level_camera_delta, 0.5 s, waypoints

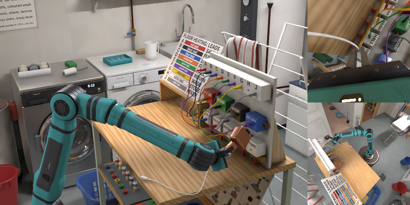R 259 840 1515, 53 39 75, -26 -77 59, 13. Camera 932, -2 37 93, 100 4 0

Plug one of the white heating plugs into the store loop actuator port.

R575507531500500500487
